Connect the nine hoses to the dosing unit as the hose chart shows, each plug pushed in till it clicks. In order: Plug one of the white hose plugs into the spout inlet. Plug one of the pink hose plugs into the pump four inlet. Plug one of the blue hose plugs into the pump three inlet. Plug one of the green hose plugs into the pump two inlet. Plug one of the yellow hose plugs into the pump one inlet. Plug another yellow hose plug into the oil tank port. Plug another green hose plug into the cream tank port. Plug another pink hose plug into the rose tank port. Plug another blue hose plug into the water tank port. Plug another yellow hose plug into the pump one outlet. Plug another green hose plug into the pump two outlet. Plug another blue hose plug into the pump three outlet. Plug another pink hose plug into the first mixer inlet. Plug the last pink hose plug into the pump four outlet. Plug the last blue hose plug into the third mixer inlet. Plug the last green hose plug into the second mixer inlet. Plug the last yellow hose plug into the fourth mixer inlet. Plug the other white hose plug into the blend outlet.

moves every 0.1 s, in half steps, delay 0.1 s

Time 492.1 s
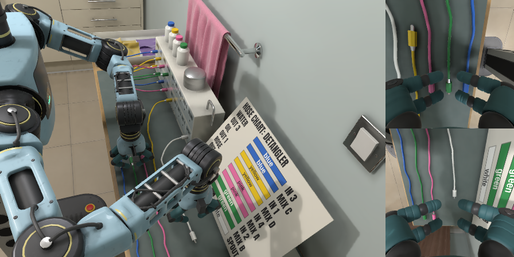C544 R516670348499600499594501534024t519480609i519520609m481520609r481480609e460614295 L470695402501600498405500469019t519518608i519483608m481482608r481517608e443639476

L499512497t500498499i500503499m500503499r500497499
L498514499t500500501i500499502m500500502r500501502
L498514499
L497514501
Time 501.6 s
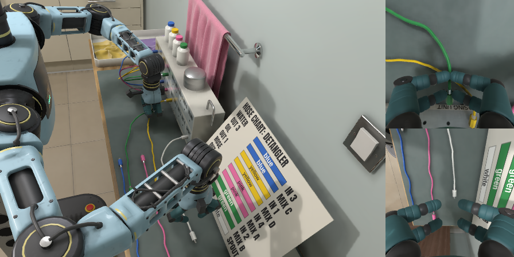C544 R516670348499600499594501534024t519480609i519520609m481520609r481480609e460614295 L480693465500600499466501594000t519507608i519493609m481488609r481511609e423626515

L523502507
L523500507
L523500511e514494489
L522500510
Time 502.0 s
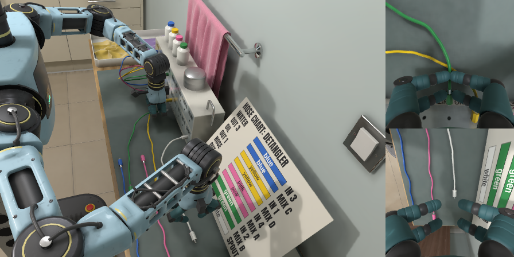C544 R516670348499600499594501534024t519480609i519520609m481520609r481480609e460614295 L484693466501600499467501594000t519507608i519493609m481488609r481511609e425627514

L514500509
hold
hold
hold
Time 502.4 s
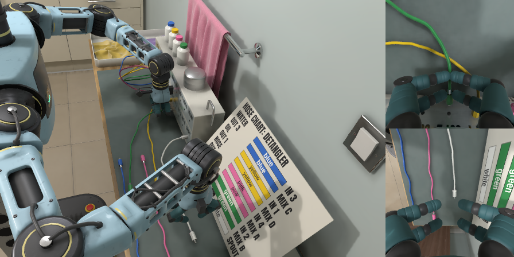C544 R516670348499600499594501534024t519480609i519520609m481520609r481480609e460613295 L487694467501600499467501594000t519507608i519493609m481488609r481511609e427626513

L501496503502502496500
L503494504503502495500
L505492503503502493500
L505494503503502490500
